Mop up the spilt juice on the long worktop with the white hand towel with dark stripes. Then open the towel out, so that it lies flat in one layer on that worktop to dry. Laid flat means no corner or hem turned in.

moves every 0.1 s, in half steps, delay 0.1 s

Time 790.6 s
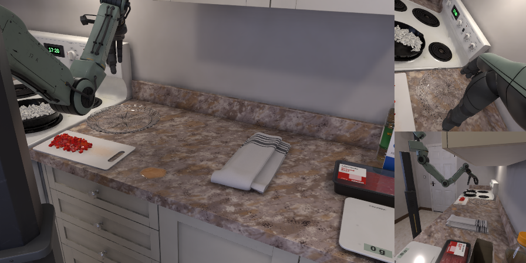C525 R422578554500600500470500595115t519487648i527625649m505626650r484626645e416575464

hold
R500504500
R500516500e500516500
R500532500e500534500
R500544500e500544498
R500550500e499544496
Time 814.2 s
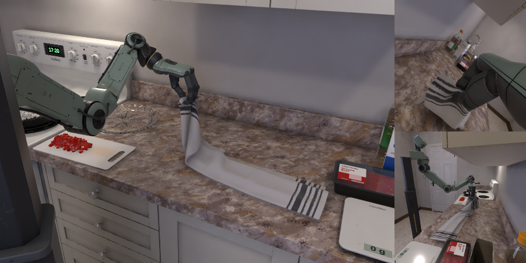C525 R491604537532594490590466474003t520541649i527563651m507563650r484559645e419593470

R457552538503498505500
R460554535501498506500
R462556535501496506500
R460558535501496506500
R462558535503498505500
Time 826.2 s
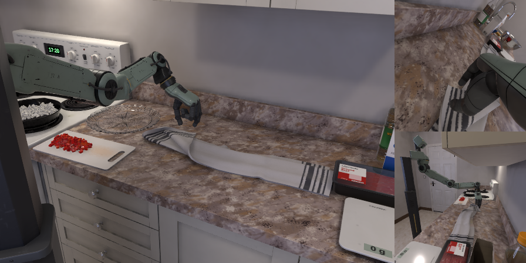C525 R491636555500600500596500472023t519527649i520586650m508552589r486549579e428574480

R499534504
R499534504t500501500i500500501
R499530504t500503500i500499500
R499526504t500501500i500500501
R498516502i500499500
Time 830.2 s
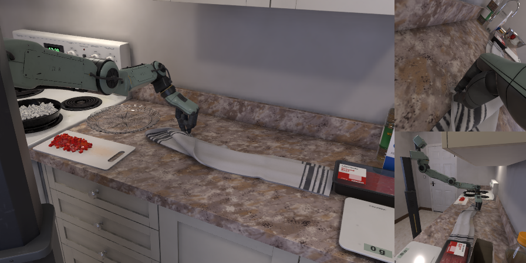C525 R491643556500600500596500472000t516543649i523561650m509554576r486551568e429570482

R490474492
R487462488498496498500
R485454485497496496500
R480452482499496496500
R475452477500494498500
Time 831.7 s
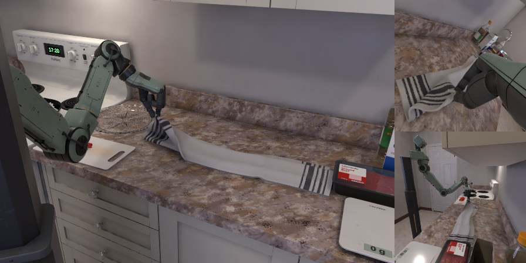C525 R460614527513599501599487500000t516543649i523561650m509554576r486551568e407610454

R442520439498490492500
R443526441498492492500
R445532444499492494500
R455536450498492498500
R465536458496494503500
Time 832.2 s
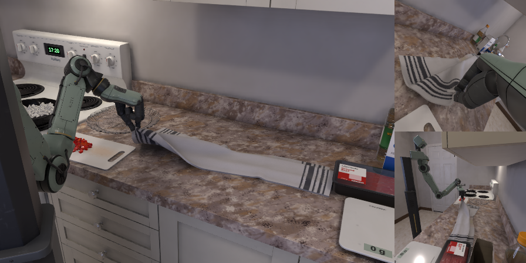C525 R446622512519598502598481508000t517543649i523561650m509554576r486551568e398621434

R468538466497494505500
R471542467499494504500
R471542467499494504500
R473540469499494504500
R476536474499494504500
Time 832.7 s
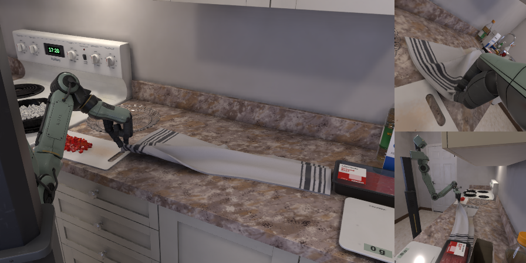C525 R437633503515599502598485514000t517543649i523561650m509554576r486551568e396626420

R481528479
R492514489498498502500
hold
hold
R500500500500500500500
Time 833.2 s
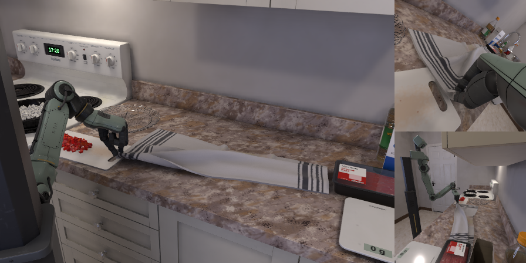C525 R435637500513599502598487516000t517543649i523561650m509554576r486551568e395627416

hold
Rt507536484i507466482m500500501
R498498498t505522492i503482492m500499505r500498505
Rt503509498i500498498m499500507r500499506
R497498496t502499500i498509500m499498510r501497509
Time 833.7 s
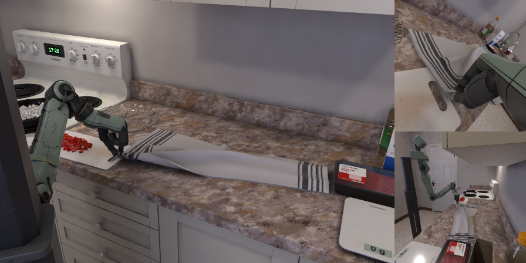C525 R434636500513599502598486516000t517544649i524563651m508553580r486550572e395627416

R497498496t503502500i498505499m500499509r500498508
R497498496t504497500i499507499m500500506r500499506
R499488496502498498500t503499500i499504499
R499472496501494496500t502494500i499507499
R501460494501492494500t500496500i499503500
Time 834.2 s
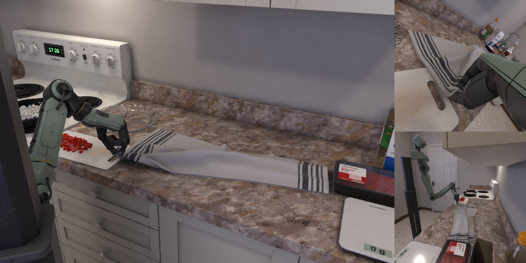C525 R434633499515599503597485518002t521542649i521573649m508553589r486548580e395627415

R504454491502490491500t499493500i499505501
R518456490503492493500
R540464487t499493500i499506500
R568474484500504500500t499492500i499508500
R596482480498510502500t500492500i499508500
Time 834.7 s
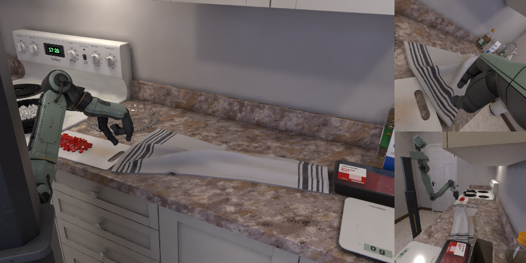C525 R443623495519598505596481522015t519532649i520580650m508553589r486548580e397627416

R614486476499512504500
R619488475499510504500
R619488475500510502500t500499500
R619486475500512502500
R622488476498512502500
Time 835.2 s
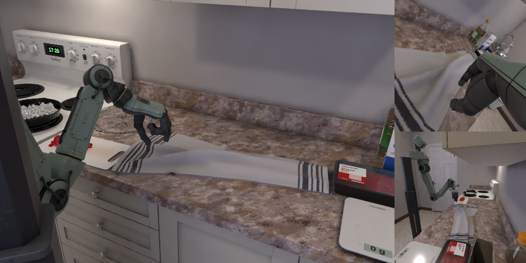C525 R475619488514599502598486512023t520527649i520585650m508553589r486548580e408625422

R622490476498512502500
R621492474500512502500
R621494474500512502500
R619500475500510502500
R617504475500510502500
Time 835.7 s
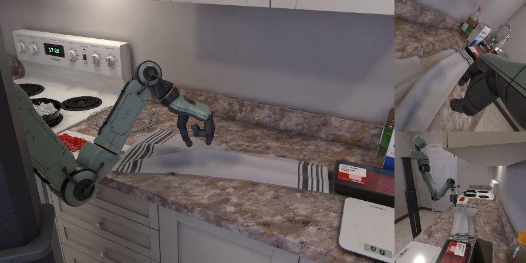C525 R508617480510600500599490502023t520527649i520585650m508553589r486548580e426619428

R614510476500510502500
R612514478500510502500
R612518476500510502500
R610522477500510502500
R610524477502510502500
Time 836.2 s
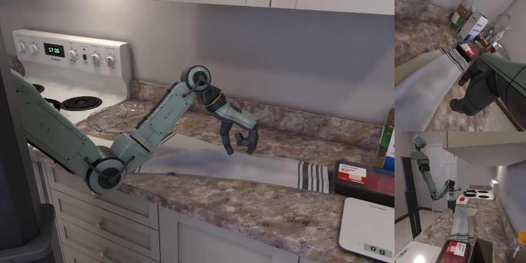C525 R539622473505600499600495492023t520527649i520585650m508553589r486548580e444610430

R610524479502508502500
R606524480500508502500
R600522479500510502500
R594520480502508500500
R584518482502506500500
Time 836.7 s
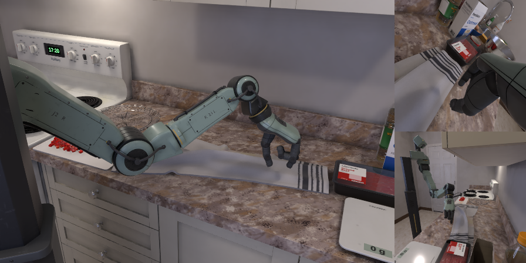C525 R568628466501600499599499484023t520527649i520585650m508553589r486548580e463595430

R574516484502506500500
R565512488502506500500
R551510491500506500500
R532506495
hold
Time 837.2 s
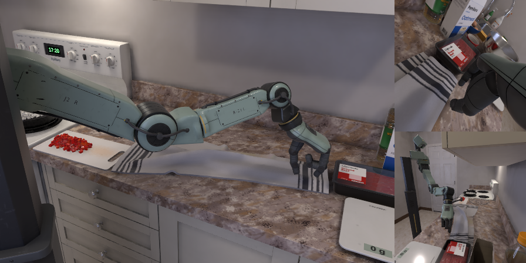C525 R584632462499600500598501480023t520527649i520585650m508553589r486548580e475580430

hold
R498500502
hold
R500504502
R501514504500502500500
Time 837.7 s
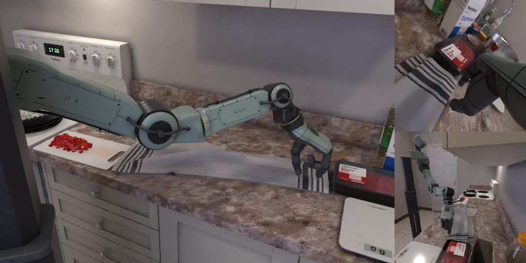C525 R584632463500600500598500480023t520527649i520585650m508553589r486548580e475580430

R501524504
R501528504500504500500
R501530506
R501530506500504498500
R501530506t500501500i500499500
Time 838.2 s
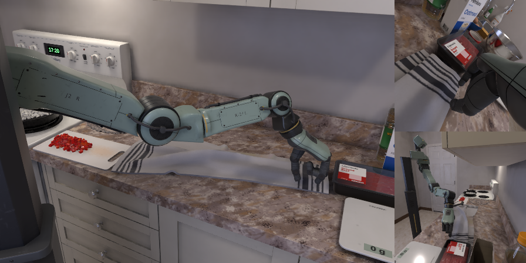C525 R585640464500600500597500476023t520527649i520585650m508553589r486548580e475578432

R503528505502502500500
R503524504502504500500
R500514502
hold
Rt500503500i500497500
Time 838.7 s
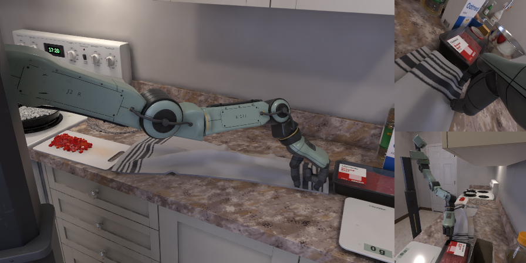C525 R585644465500600500597500474022t519528648i520584650m508553589r486548580e477575433

Rt500504500i500495500
hold
Rt501504500i501495500
Rt501504500i501495500
Rt501504500i501495500
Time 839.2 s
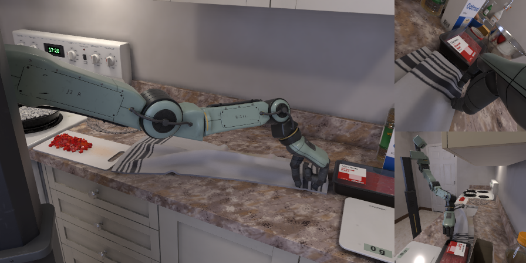C525 R585644465501600500597500474015t519531649i521579650m508553589r486548580e477575433

Rt500504500i500495500
Rt500504500i500495500
Rt500504500i500495500
Rt500505500i500494500
Rt500505500i501494500
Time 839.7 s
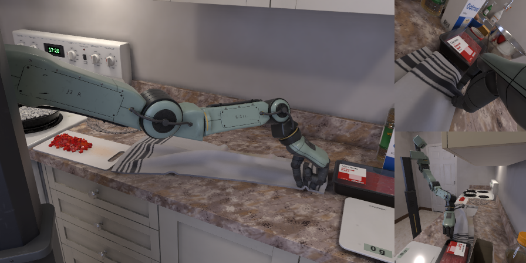C525 R585644465501600501597500474007t519536649i521572650m508553589r486548580e477575433

Rt500505500i501494500
R498508498t500505500i501494500
Rt500505500i501494500
Rt500506500i501493499
Rt500506499i501492498
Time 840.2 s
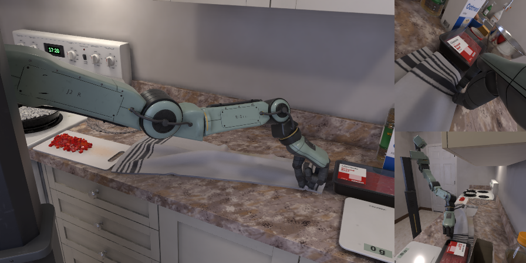C525 R585644465501600501597499474000t519541649i522565651m508553589r486548580e477575433

Rt500507499
Rt501511496i502488496r500500499
Rt503525491i505475490m500500497r500500497
Rt505537483i508462481m500500496r500500496
Rt505538482i508461479
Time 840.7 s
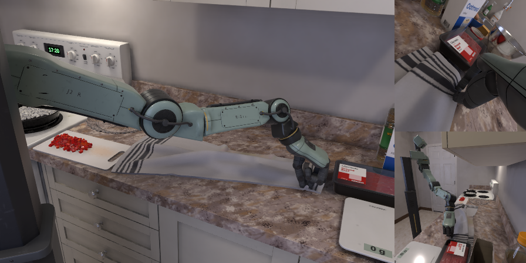C525 R585644465501600501597500474000t519543649i522563651m508553587r486548577e477575433

Rm500500496r500500497
Rt505539482m500500496r500500497
R498506498r500500497
Ri508462479m500500496r500501497
Rm500500496r500501497
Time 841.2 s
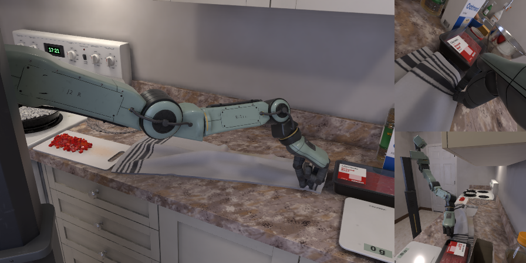C525 R585644465501600501597500474000t519544649i522563650m508553581r486549573e477575433

Rr500501497
Rm500500497r500501497
Rm500501497r500501497
Rr500501498
Rr500502498
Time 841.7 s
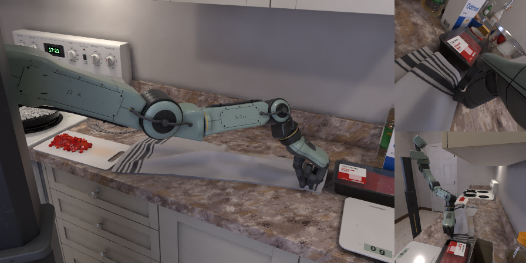C525 R585644465501600501597500474000t519544649i522563650m508554576r486551568e477575433

R497492496
R492472493498500498500
R491454488499500496500
R488446484499500496500
R484444471497500495500
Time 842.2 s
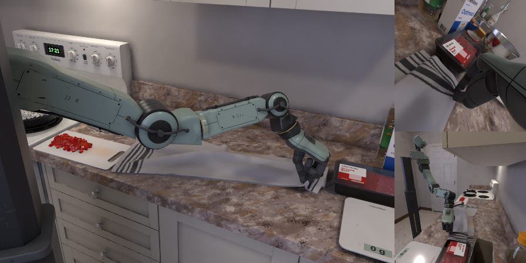C525 R584635463503600500597497474000t519544649i522562650m508554576r486552567e473582431

R479446457497502495500
R475452442499506494500
R473458430499506494500
R469472423496506493500
R469488419494508491500
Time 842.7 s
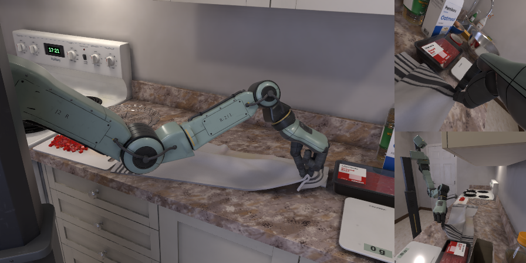C525 R577623446511599498595489470000t519544649i522563650m508554576r486552567e464597423

R470508416494510489500
R472522418496510489500
R475532428496510489500
R477536441494508489500
R483536457496506493500
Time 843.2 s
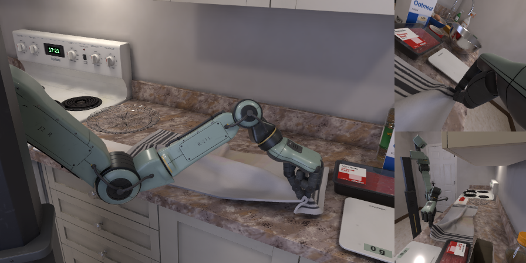C525 R569629426521597492590477463000t519544649i522563650m508554576r486552567e451610414

R487534468497506495500
R492524479497504495500
R496512491
hold
hold
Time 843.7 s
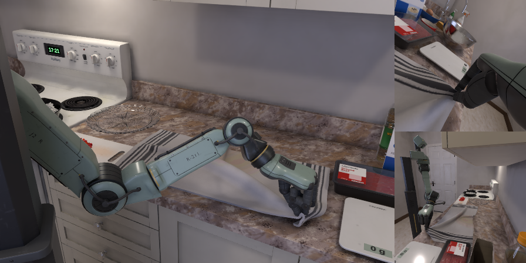C525 R568634421524596490588474461000t519544649i522563650m508554576r486552567e447613411

hold
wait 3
R495508505501500504500
R489516508501500506500
R486518511503500505500
R484516513504500507500
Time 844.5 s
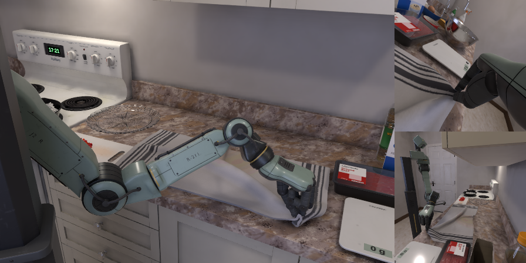C525 R566637423521597491589477461000t519544649i522562650m508554576r486552567e446614412

R484514513504500509500
R487512515504500511500
R488514513505500513500
R490516510505500515500
R491518508507500515500
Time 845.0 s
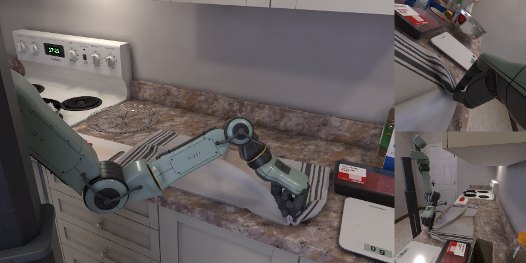C525 R561642427510599495591489460000t519544649i522562650m508554576r486552567e448612413

R495516505507500513500
R496508503504500507500
R498504502501500504500
R498504500
R498504500
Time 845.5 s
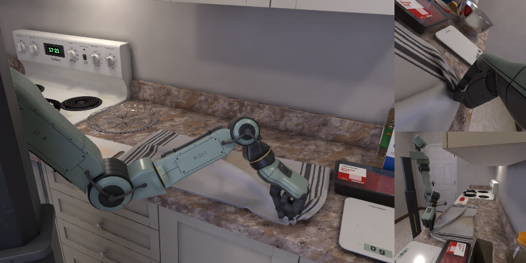C525 R561643428503600498591496460000t519544649i522562650m508554576r486552567e450611413

hold
hold
R498506511500500502500
R496506521501500504500
R498506529
R498506531
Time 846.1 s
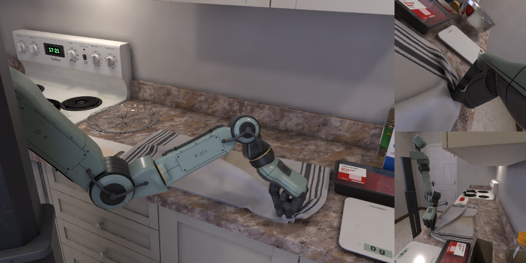C525 R560643431502600499591498460000t519544649i522562650m508554576r486552567e451610415

R496506531
R494506532
R496506529
R496506528
R498506519
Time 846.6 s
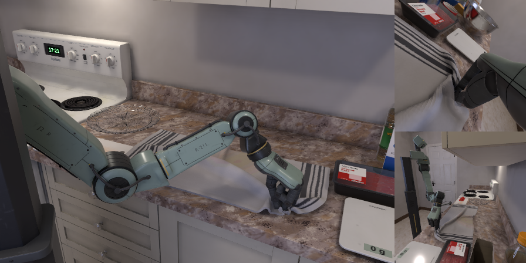C525 R560644439502600499591498459000t519544649i522562650m508554576r486552567e451609418

R500506508
hold
hold
R500490492498500492500
R502476481494500483500
R504468472491500477500
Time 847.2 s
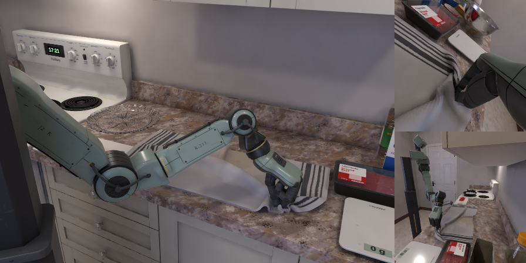C525 R560642439506600498591493460000t519544649i522562650m508554576r486552567e449611418

R506464468488500474500
R507472466485500468500
R509480463484500461500
R510486459480500453500
R512488459479500451500
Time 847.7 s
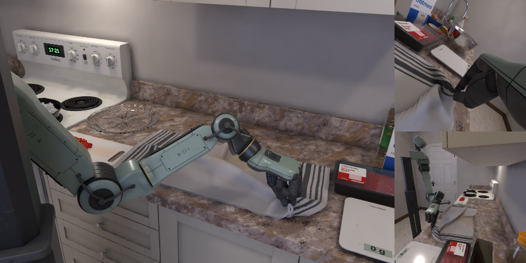C525 R563634429535592484584461463000t518544649i522563650m508554576r486552567e437618413

R509492465483500459500
R507496474488500470500
R505498487492500483500
R501500496i508461479
R500500498500500498500
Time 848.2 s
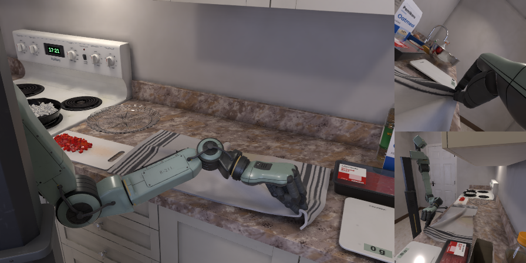C525 R566632421558577474570436469000t518545648i522563651m508554576r486552567e431621410

hold
hold
R500500500
hold
R500494502
R501482504
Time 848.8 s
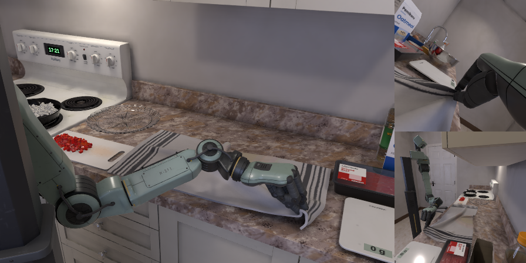C525 R566631421559577474570436469000t518545648i522563651m508554576r486552567e431621410

R501474506
R501472506
R501478504t505535484i507464481m500500501r500499501
R500490502t504522492i504479491m500499505r500498505
R500496500t502504498i500499498m500500507r500497510
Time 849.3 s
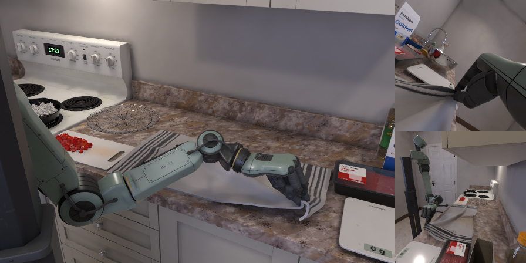C525 R566626423559577474570436469000t518545648i522563651m508553577r486551568e432621411

Rt501497500i499508499m500498510r500499509
Rt501496500i499508499m500499509r500499507
Rt501495501i499507499m500500503r500499504
Ri500503500m500500503
Rt500499500m500500502
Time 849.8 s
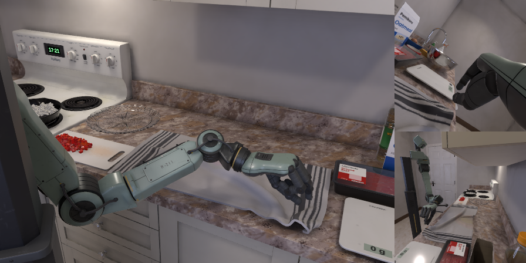C525 R566625423559577474570436469003t519540649i521572649m508553587r486548579e432621411

Rt500496500i499503501m500500502
Rt500496500i499504501
R500498500
Ri500502500
hold
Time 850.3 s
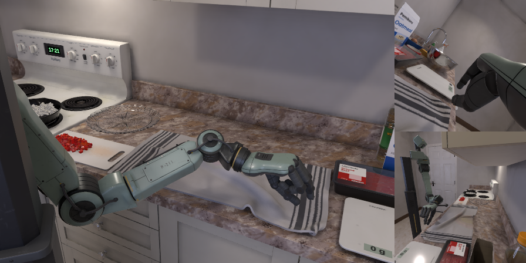C525 R566625423559577474570436469009t519536649i521576650m508553589r486548579e432621411

hold
Rt500498500i499502500
Rt500494500i499505500
R500498500t500494500i499506500
hold
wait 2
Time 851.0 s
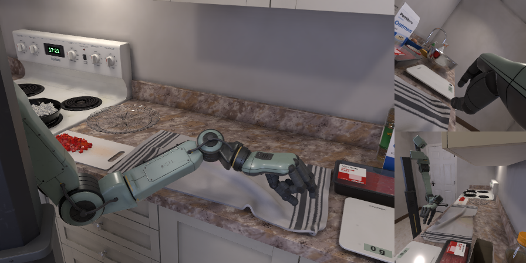C525 R566625423559577474570436469018t519530649i520582650m508553589r486548579e432621411

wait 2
R498500500500500502500t501498500i500501500
R498498502504500507500
R501496506508498519500t500498500i499502500
R504494509513498532500i500502500
R505492513516498539500t500498500
R503494516518496545500i500502500
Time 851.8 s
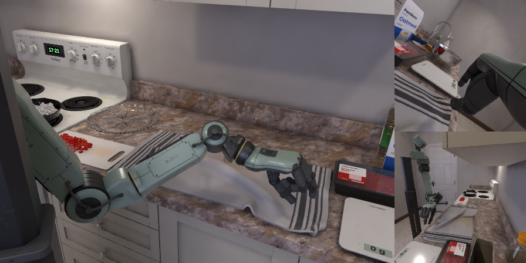C525 R566625425544588481580452465021t519528649i520584650m508553589r486548579e440617413

R503494516517496541500
R502494512513498534500
R500496508509498523500
hold
R500498500500500502500
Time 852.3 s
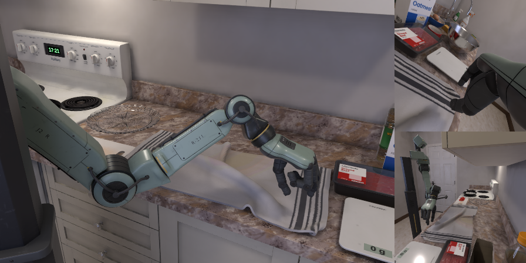C525 R566624429517598494591482464023t520527649i520585650m508553589r486548579e452609415

hold
hold
R503514493501502504500t500502500i500498500
R508530488504502509500i500497500
R513542483507504513500t500505500i500495500
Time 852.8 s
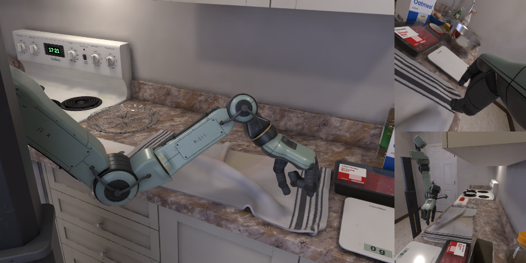C525 R566627428514599494592485463022t520528649i520585650m508553589r486548579e454608414

R514550481507504515500t501508498i501492498m500500499r500500499
R510548481505502513500t500501500i500498500m500500501r500500501
R508540488504502509500t500502500i500498500m500500501
R503532493503502505500t500505499i501494499m500500499r500500499
R501530496501500504500t501520495i503479494m500500496r500500497
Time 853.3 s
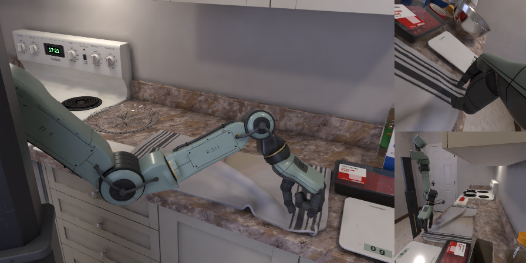C525 R568639424502600499591498460014t520533648i520580650m508552590r486548580e457606412

R501530496500500502500t499500500i499500500m499500500r501500500
R500526498500500502500t500503500i500498500m500500501r501500500
R489516506t499489503i498512503m500500503r500500502
R479504515i499508502
R471504518t500492502i499509502
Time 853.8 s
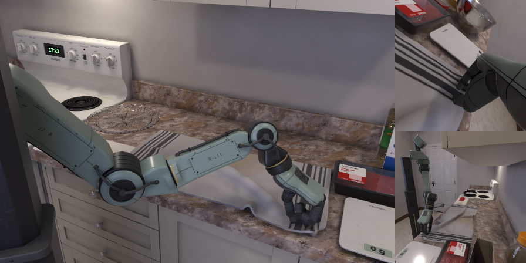C525 R567644424500600500592500460003t520540647i521573649m508552589r487548579e456607412

R469504519t500491502i499508502
R469506519t500493502i499505501
R473506518t500493502
R484506512
Rt500493501
